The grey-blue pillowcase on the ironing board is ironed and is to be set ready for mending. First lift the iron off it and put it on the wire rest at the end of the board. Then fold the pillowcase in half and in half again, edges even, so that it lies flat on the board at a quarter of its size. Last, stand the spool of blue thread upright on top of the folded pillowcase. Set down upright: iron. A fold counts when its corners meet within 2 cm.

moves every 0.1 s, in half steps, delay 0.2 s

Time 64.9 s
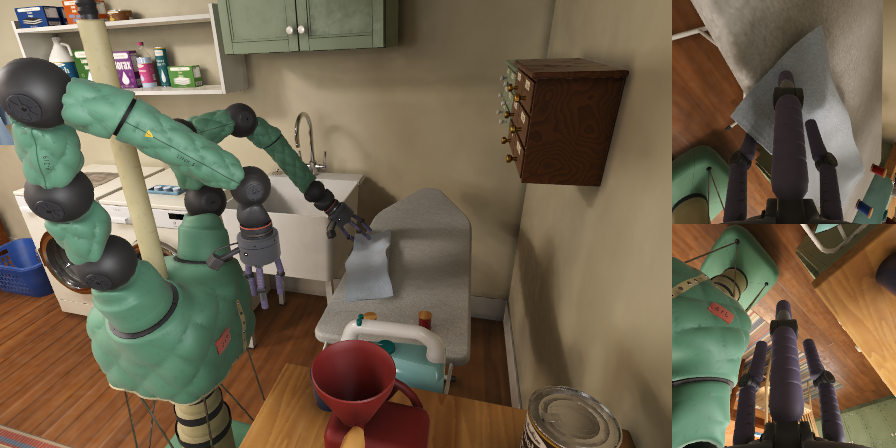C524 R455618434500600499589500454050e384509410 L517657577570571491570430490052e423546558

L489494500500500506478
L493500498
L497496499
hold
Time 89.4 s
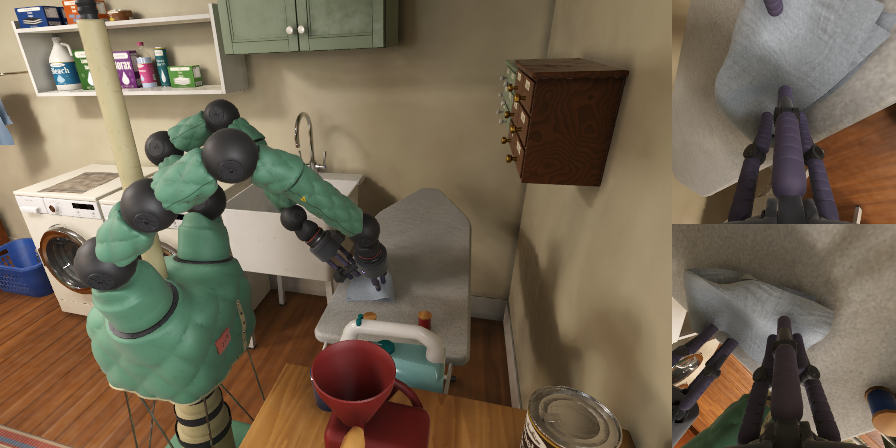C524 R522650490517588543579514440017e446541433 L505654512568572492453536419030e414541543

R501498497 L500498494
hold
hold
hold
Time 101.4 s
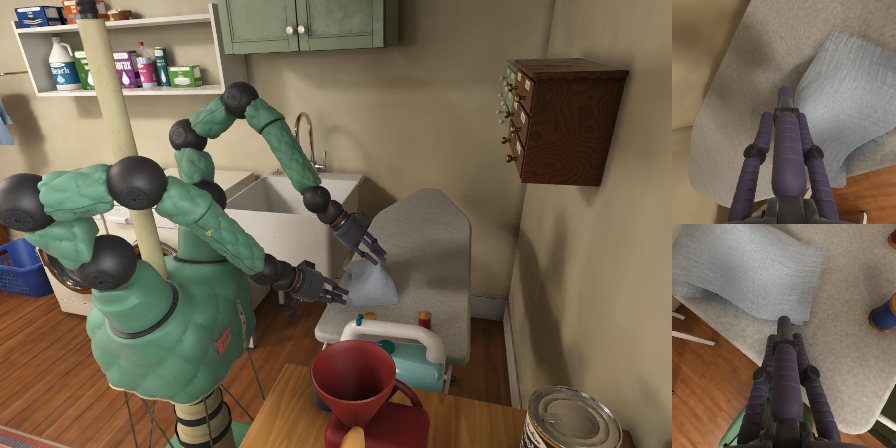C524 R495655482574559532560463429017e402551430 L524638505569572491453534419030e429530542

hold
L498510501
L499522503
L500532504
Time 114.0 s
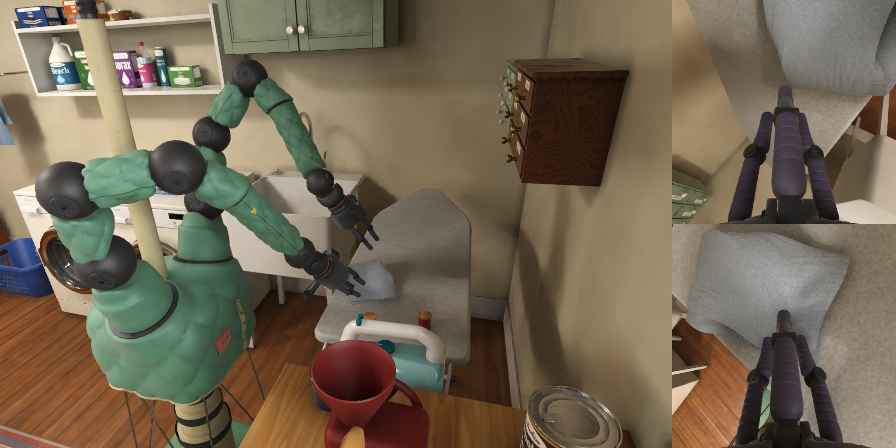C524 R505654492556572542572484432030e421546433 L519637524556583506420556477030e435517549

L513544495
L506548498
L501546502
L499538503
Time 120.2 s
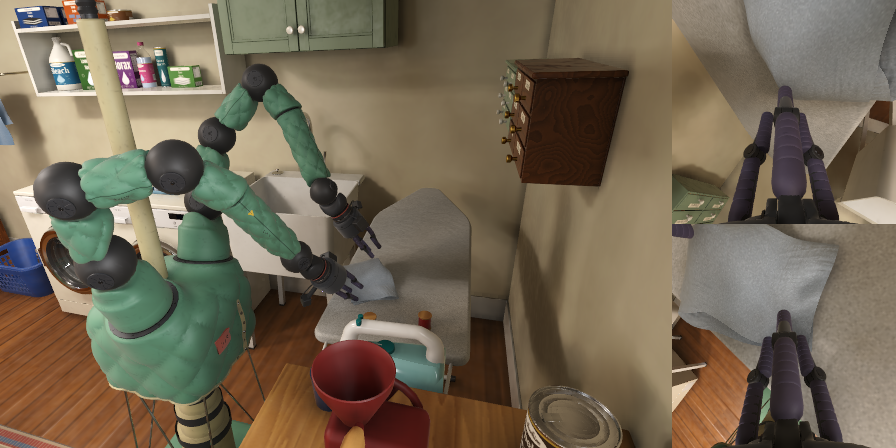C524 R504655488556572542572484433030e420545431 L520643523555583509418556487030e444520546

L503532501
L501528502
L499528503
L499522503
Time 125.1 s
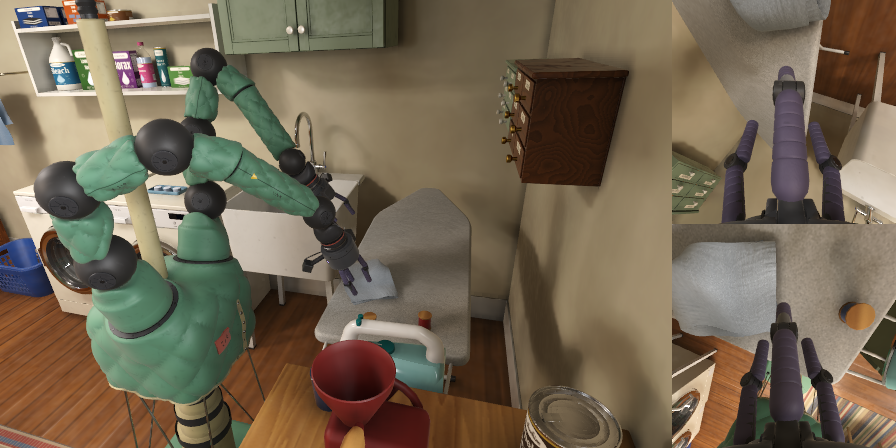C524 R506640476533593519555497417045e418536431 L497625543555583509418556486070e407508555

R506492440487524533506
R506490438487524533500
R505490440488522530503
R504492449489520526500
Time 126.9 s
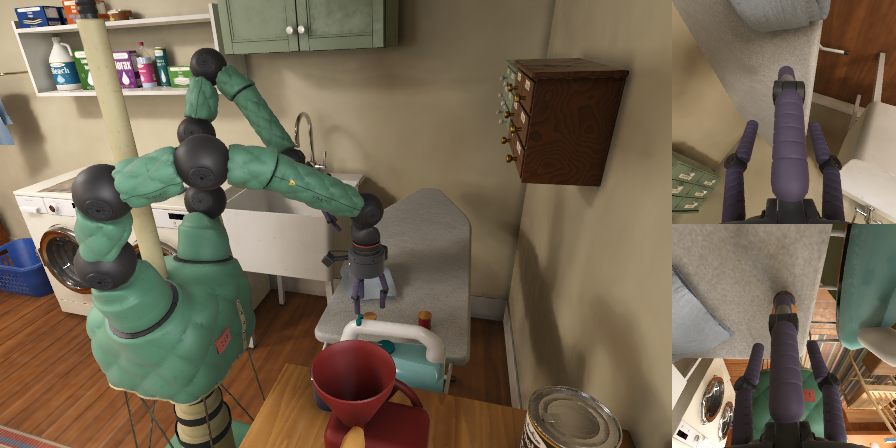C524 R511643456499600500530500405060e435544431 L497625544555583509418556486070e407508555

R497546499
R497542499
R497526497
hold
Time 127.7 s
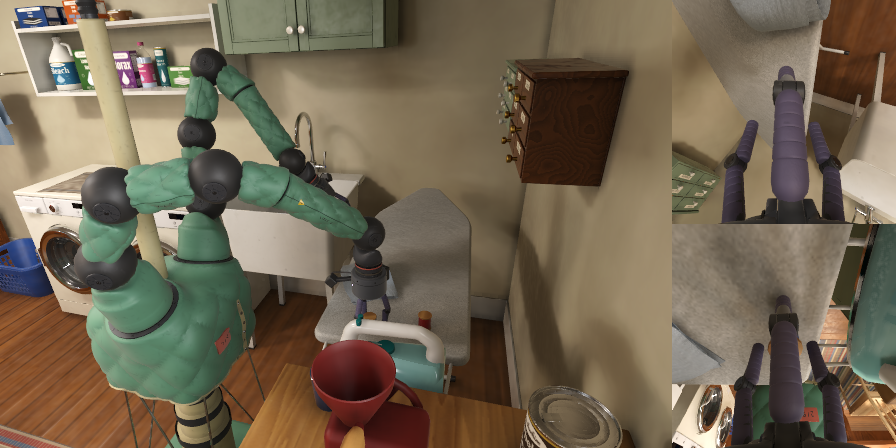C524 R512656456500600500530500405060e438550431 L497625543555583509418556486070e407508555

R497498499
hold
hold
R497498499502500499487
hold
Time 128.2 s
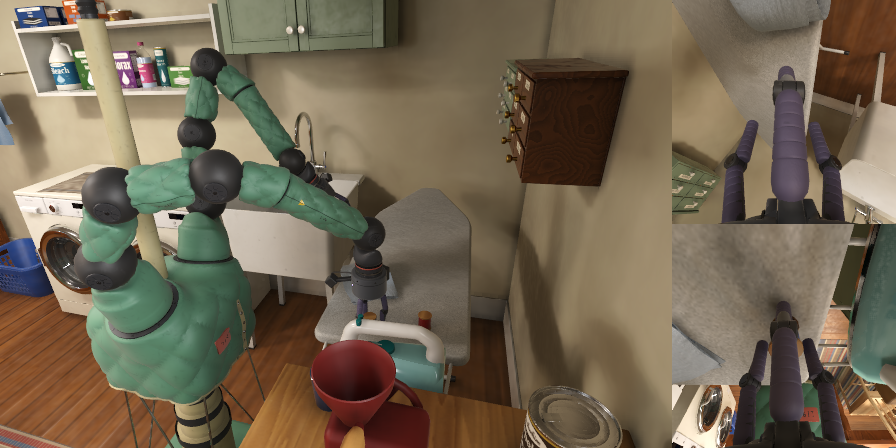C524 R512656456500600500530500405048e439550431 L497625543555583509418556486070e407508555

hold
hold
R497496497500500500487
hold
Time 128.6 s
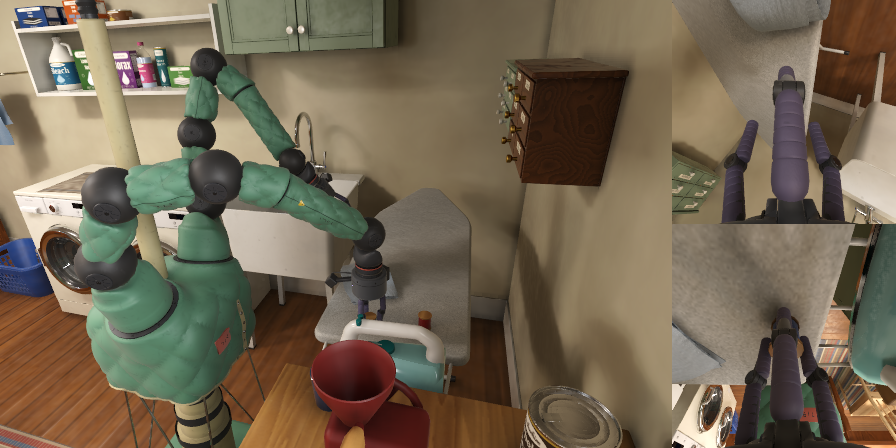C524 R512656456500600501530500405035e439550431 L497625543555583509418556486070e407508555

hold
hold
hold
hold
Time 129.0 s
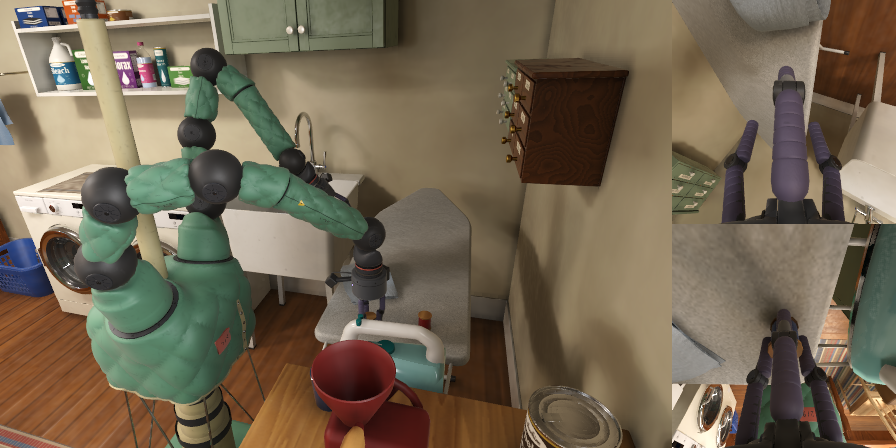C524 R512656456500600500530500405031e439550431 L497625543555583509418556486070e407508555

R496472500
R496444501
R497418514 L497496499
R496418534
R495438569
R495466603
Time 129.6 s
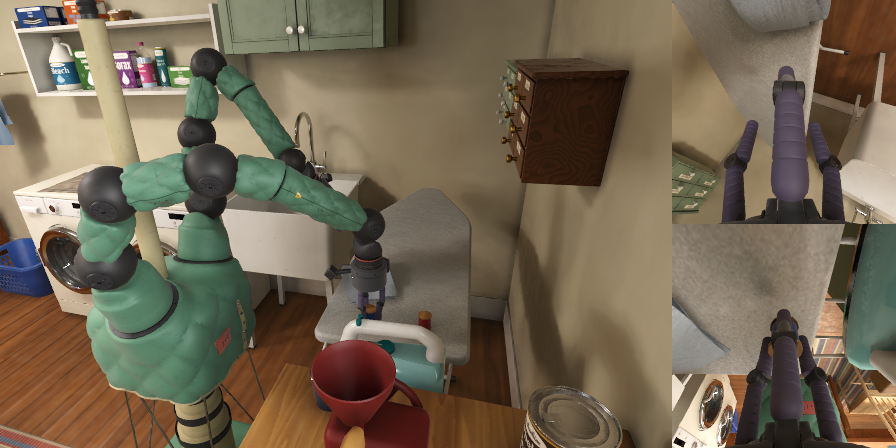C524 R512649456500600500530500405031e436546431 L497625543555583509418556486070e407508555

R497488624
R497496630499500498500
R495500631
R495502624
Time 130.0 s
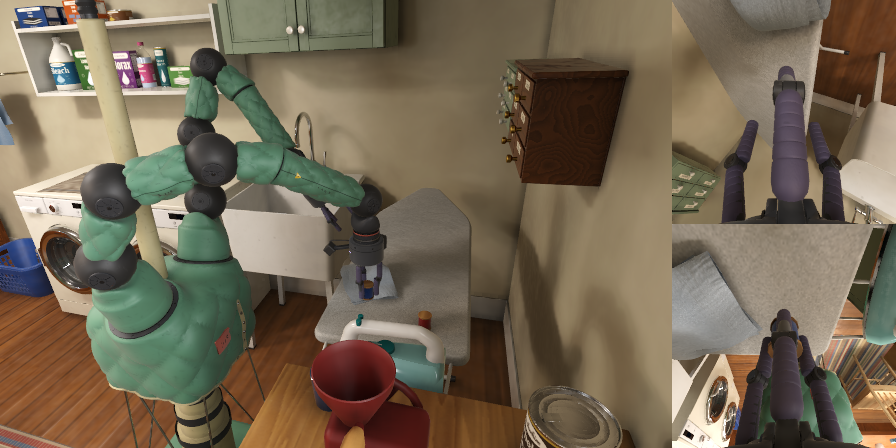C524 R512641472500600500530500405031e436544439 L497625544555583510418556486070e407508555

R494518601
R495534571
R497548537
R498550516
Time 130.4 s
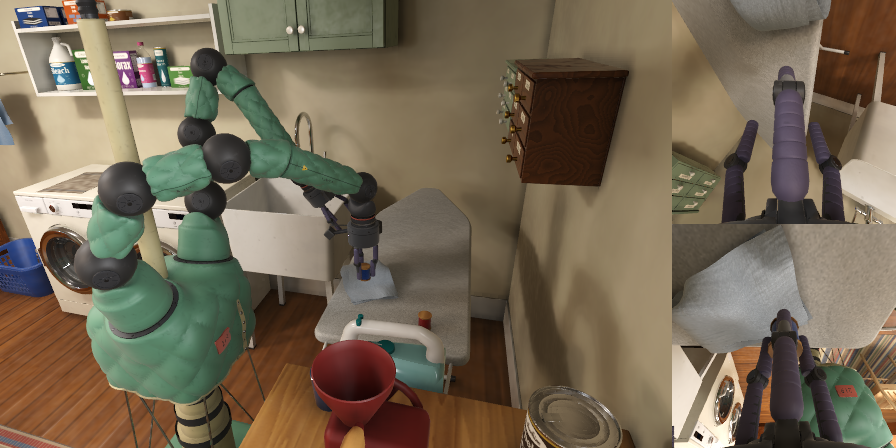C524 R511642493500600499530499405031e439548453 L497625544555583509418556486070e407508555

R497536503
R497518499500500500500
hold
hold
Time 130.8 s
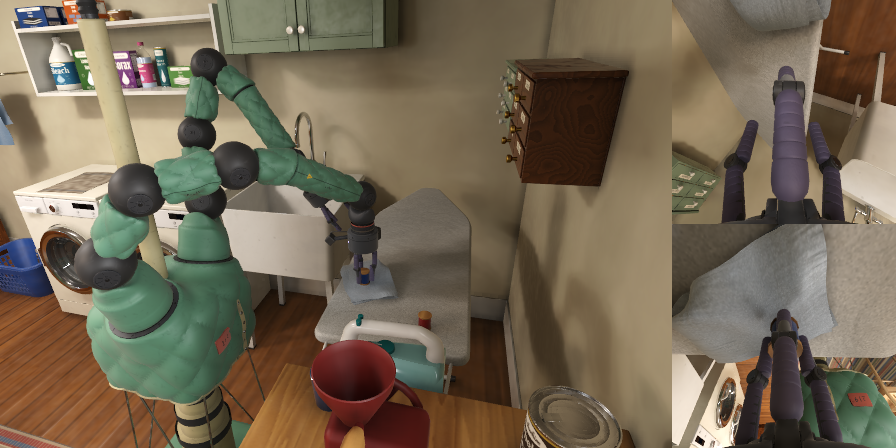C524 R511650499500600500530500405031e441553456 L497625544555583509418556486070e407508555

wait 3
R497496497
hold
hold
R497498497
R497502497
R497506497
R495510498
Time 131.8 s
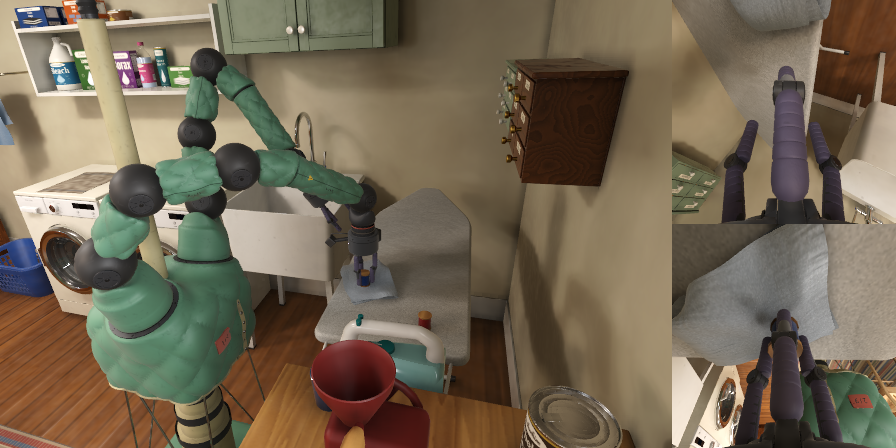C524 R512651498500600500530499405031e441553456 L497625544555583509418556486070e407508555

R496510500
R496510500
R497510499
R497510497
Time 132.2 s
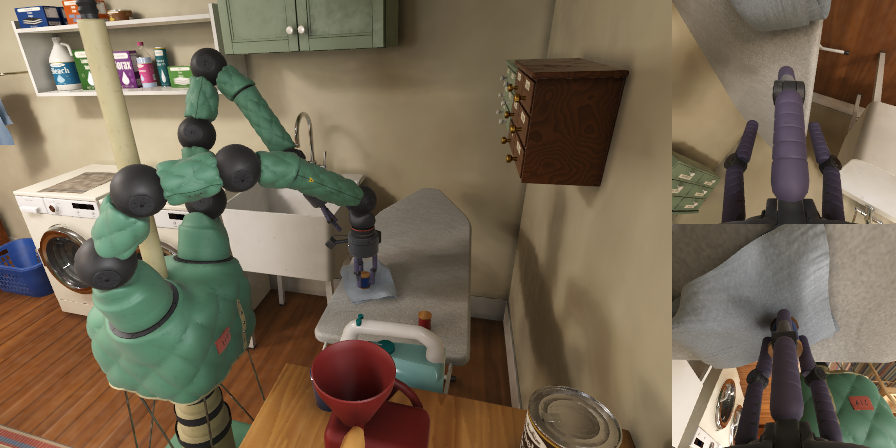C524 R511653498500600500530499405031e442554457 L497625544555583509418556486070e407508555

R497508497
hold
hold
hold
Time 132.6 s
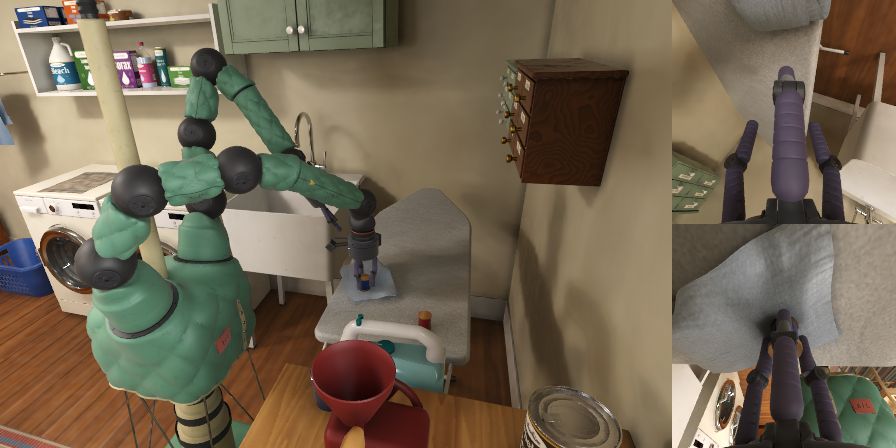C524 R512655498500600500530500405031e442555457 L497625544555583509418556486070e407508555

hold
hold
R496500500500500500510
hold
R495498498500500500513
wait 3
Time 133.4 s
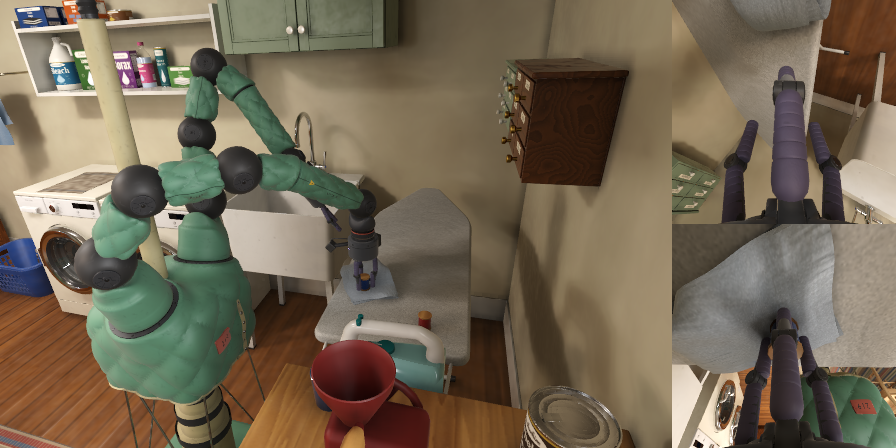C524 R511655498500600500530499405040e442555457 L497625544555583509418556486070e407508555

R497496499500500500511
hold
hold
hold
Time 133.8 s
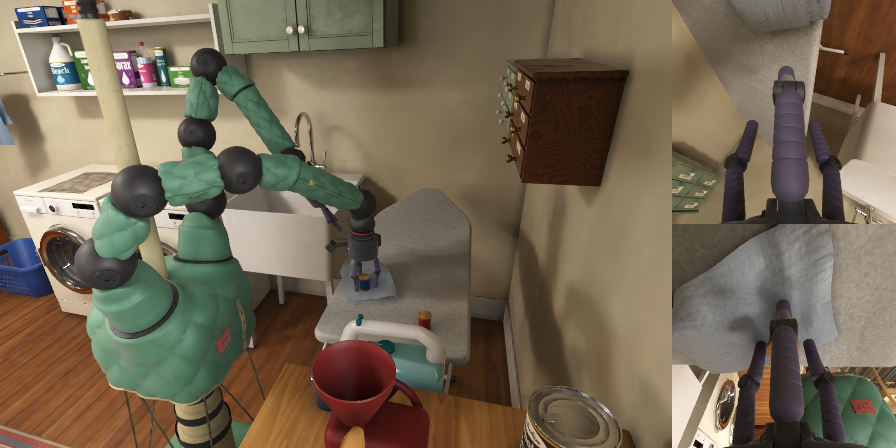C524 R511655498500600500530499405055e442555457 L497625544555583509418556486070e407508555

R497494499500500500505
R497486499
R497474499
R497452499
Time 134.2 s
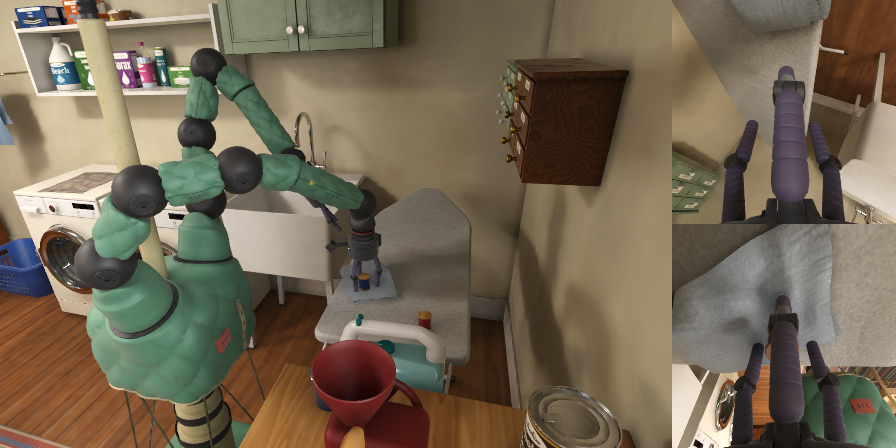C524 R511655498500600499530499405060e442555457 L497625544555583509418556486070e407508555

R495434498
R492424497
R481424490500500500503
R460430479
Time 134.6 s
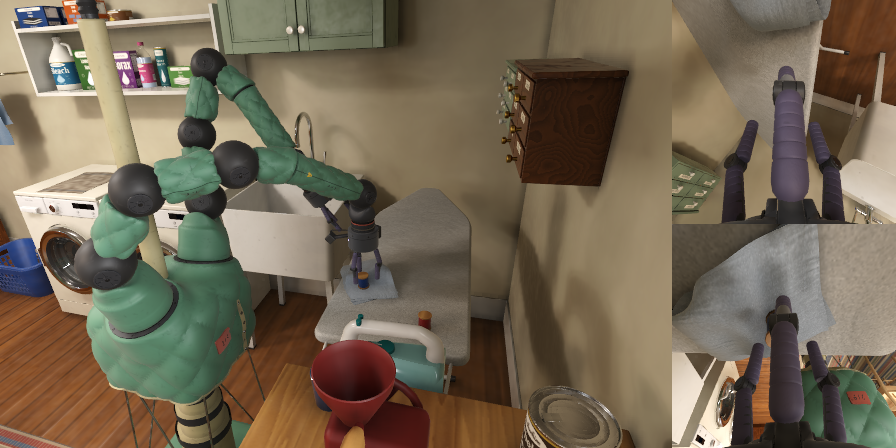C524 R512647498500600499530499405060e441552456 L497625544555583509418556486070e407508555

R437436466500500500508
R411444453
R397448446500500500513
R389450442
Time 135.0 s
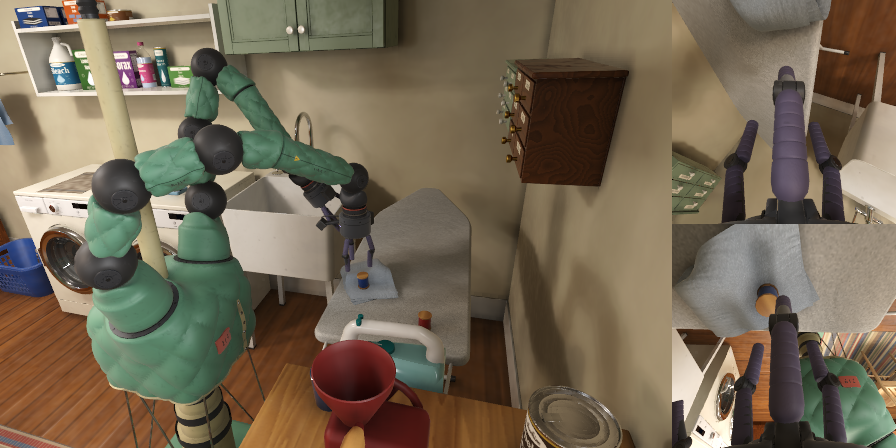C524 R505635495500600500530499405061e434543452 L497625544555583509418556486070e407508555

R389452442500500500504e416454449
R389452442e416460451
R395456446e420466454
R412462455e439470464
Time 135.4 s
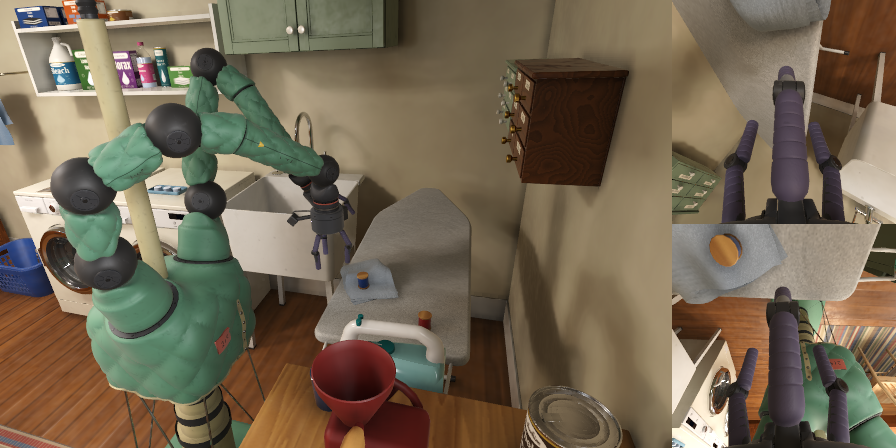C524 R487627485501600500530499405077e419530442 L497625544555583509418556486070e407508555

R436472467
R462484480
R483492489499500503503
R494498496
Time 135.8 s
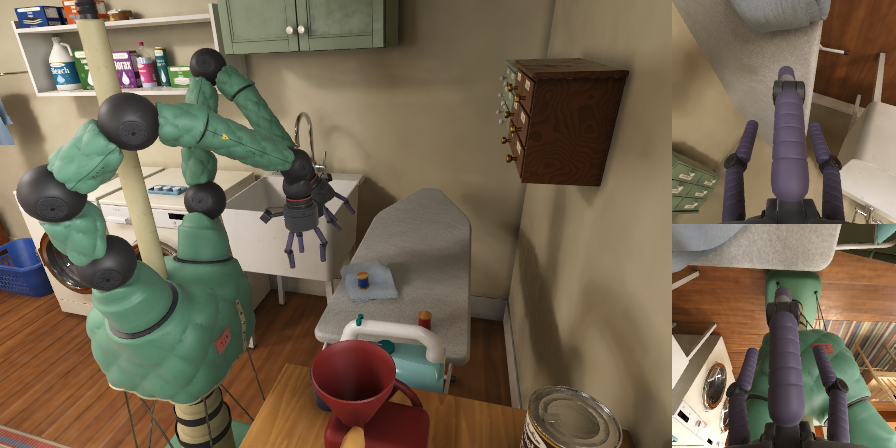C524 R473621478501600500530499405077e404524433 L497625544555583509418556486070e407509555

hold
hold
hold
hold
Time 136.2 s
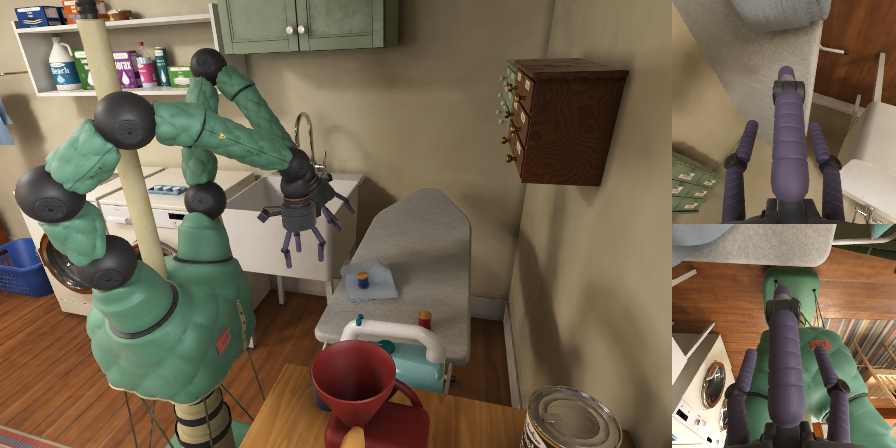C524 R472620477500600499530499405080e403523433 L498625544555583509418556486070e407509555

R517516506509498494487
R541536512515496488468
R566560519522494480500
R582572522527494476460
R589578525530494473460
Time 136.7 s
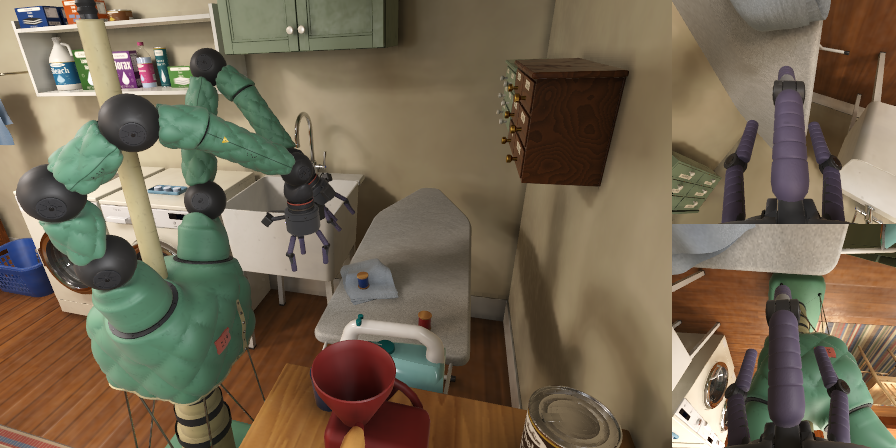C524 R476624479504600504532503405080e405524433 L497625544555583509418556486070e407509555

R590578527532492472460
R587574526530492473462
R579570525529494476481
R564560522521496481500
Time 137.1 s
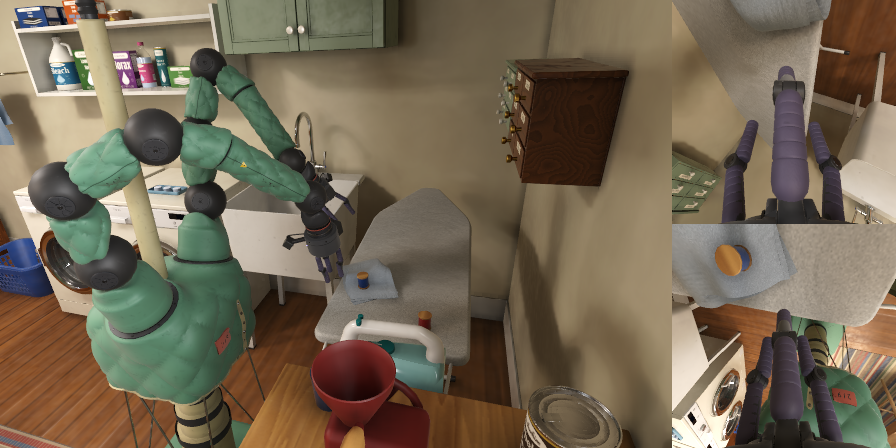C524 R491638484517596522537515408023e414531433 L497625544555583509418556486070e407509555

R546552519
R533546517
R524542517503500497500
R518534512
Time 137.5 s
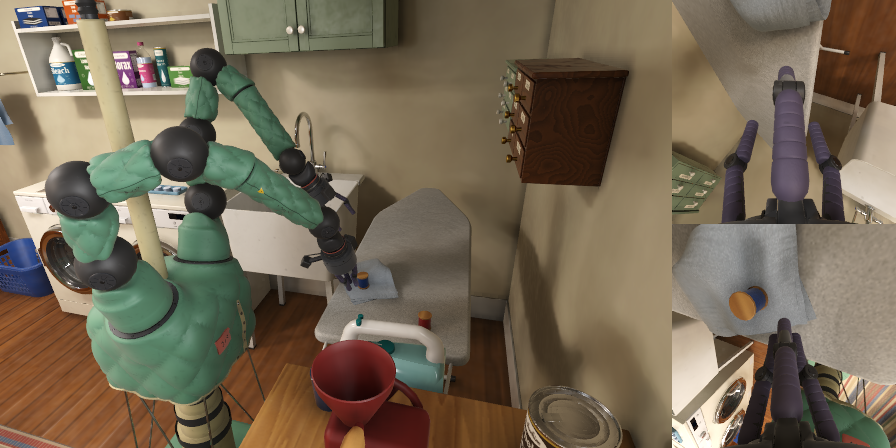C524 R503649488525591533541521411012e423539433 L497625544555583509418556486070e407509555

R509524507
R503514503
R499510498
R500506494
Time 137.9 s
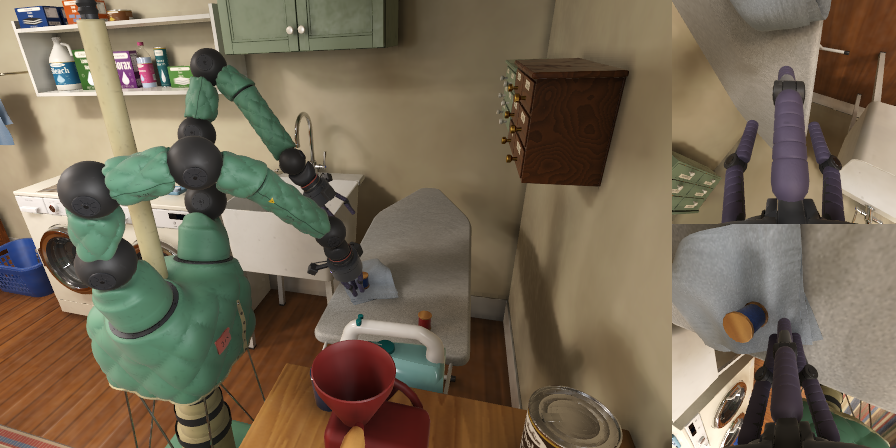C524 R506655490525591534541522411012e428544436 L497625544555583509418556486070e407509555

R502502489
R503500486
R502498484
R501494487
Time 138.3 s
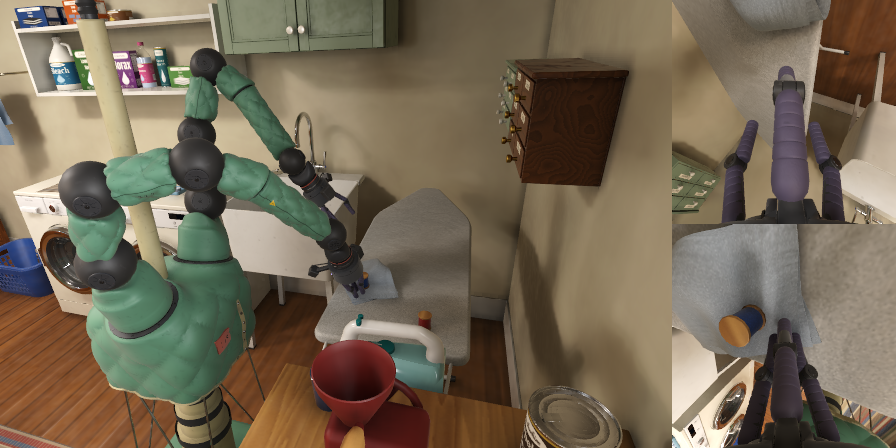C524 R506656489526590534541522411012e429545436 L497625544555583509418556486070e407509555

R498488490
R490480491
R482472488
R474464484
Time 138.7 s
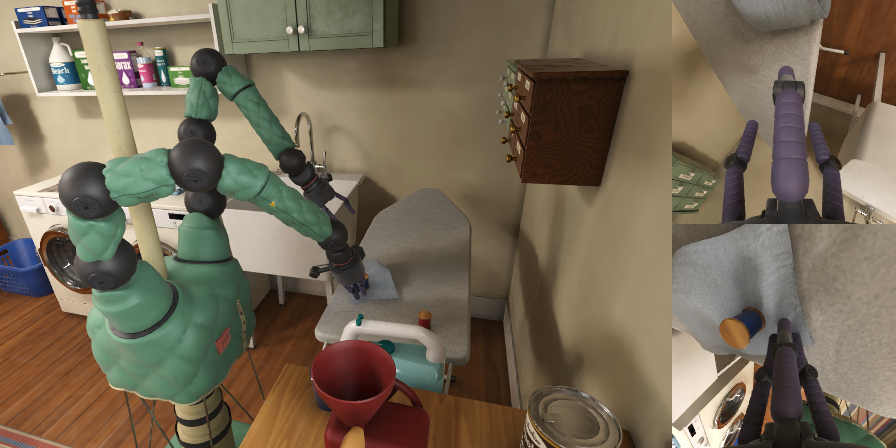C524 R507655487526590534541522411012e429545434 L498625544555583509418556486070e407509555

R473462480
R480472486
R488486492
hold
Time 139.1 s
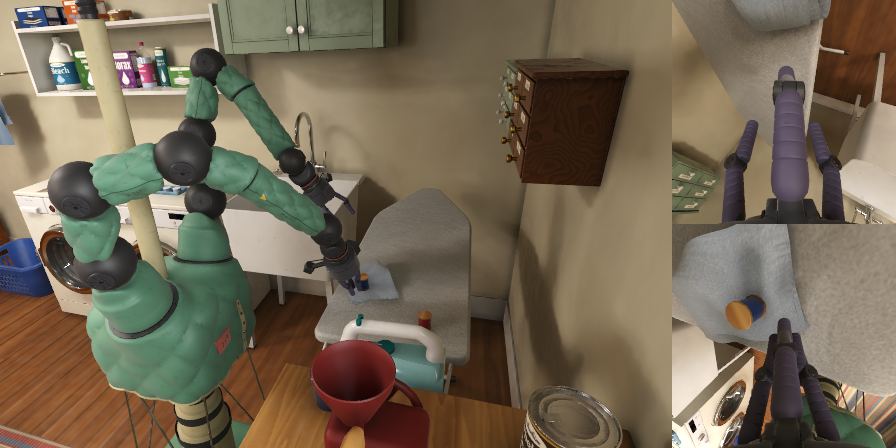C524 R503650485526590534541522411012e425541432 L497625544555583509418556486070e407509555

hold
hold
R480478493
R464460486
R450444481
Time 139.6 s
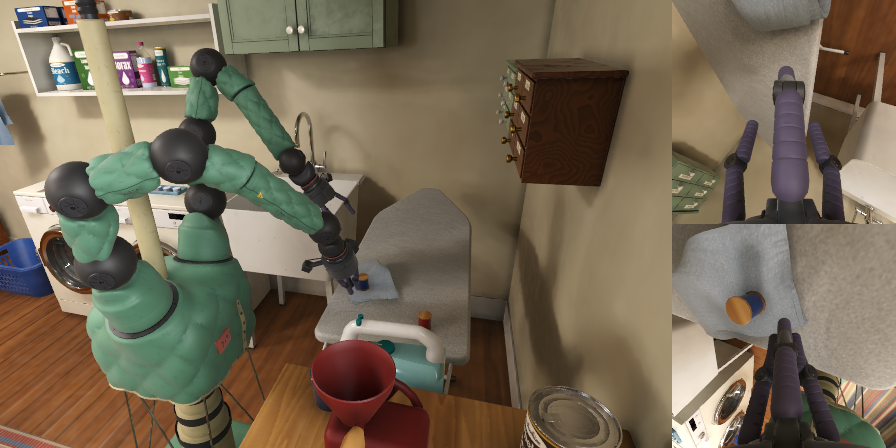C524 R503649484526590534541522411012e423540431 L497625544555583509418556486070e407509555

R441440480500500500524
R431432482
R421422484500500500540
R409414486500500500540
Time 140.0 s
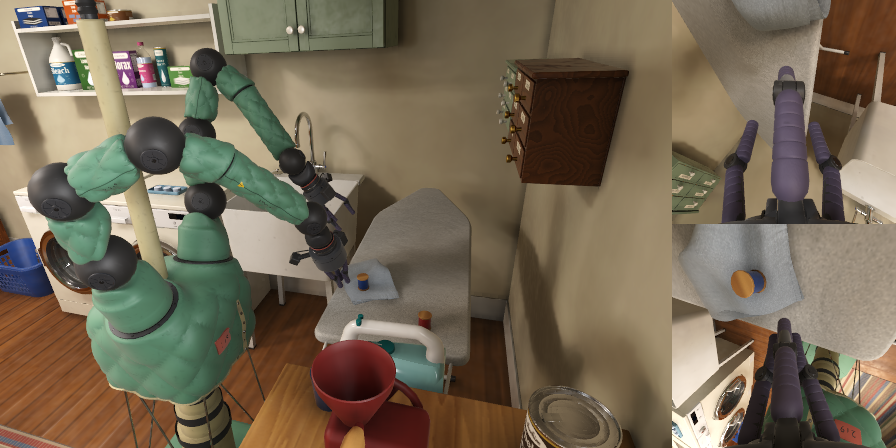C524 R495640481526590534541522411012e415534428 L497625544555583509418556486070e407509555

R403412488500500500540
R415422490501500502540
R431438493
R457462495
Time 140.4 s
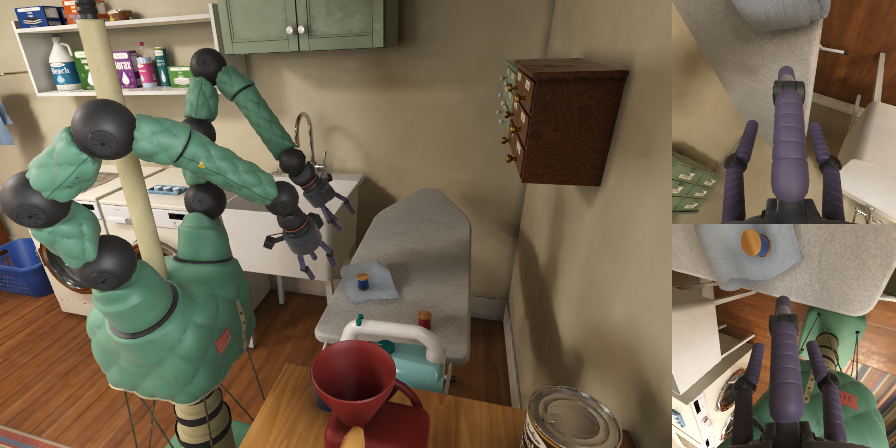C524 R480626479527590534541521411068e398525423 L497625544555583509418556486070e407509555

hold
hold
hold
hold
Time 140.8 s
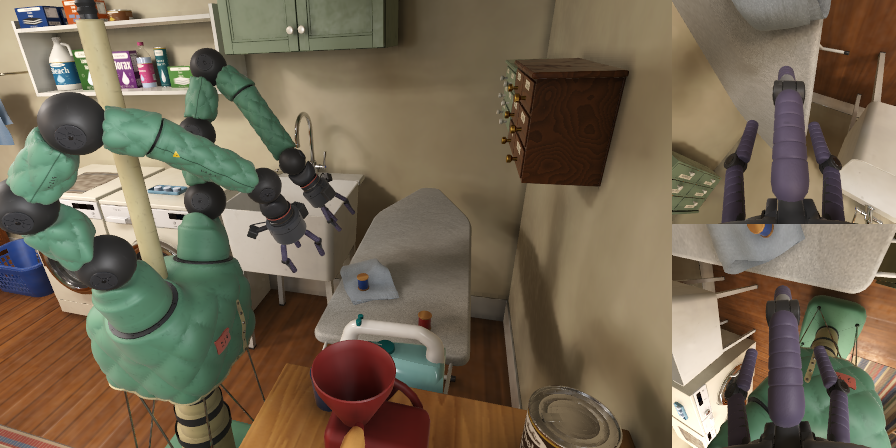C524 R473620478526590534541522411080e388522420 L497625544555583509418556486070e407509555

hold
hold
hold
hold
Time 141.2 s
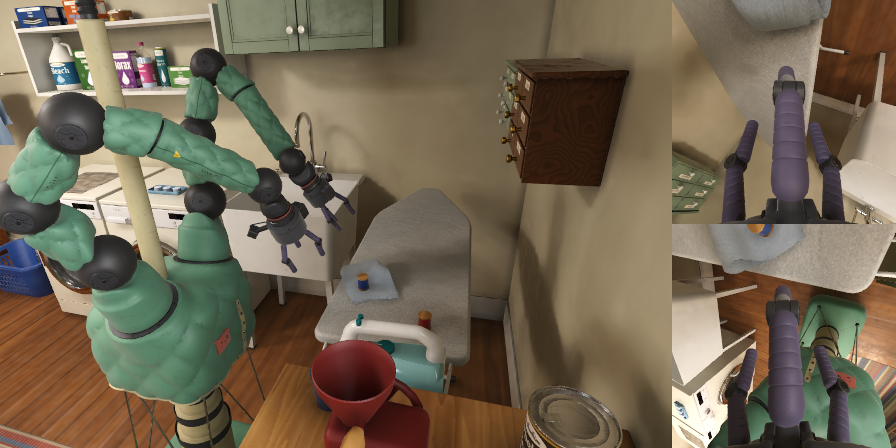C524 R473620478526590534541522411080e388522421 L497625544555583509418556486070e407509555

hold
hold
hold
hold
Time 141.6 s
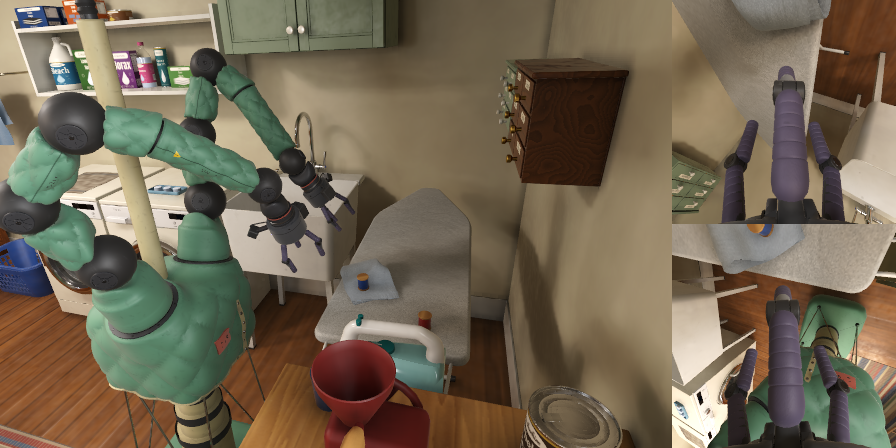C524 R473620478526590534541522411080e388522421 L497625544555583509418556486070e407509555

done
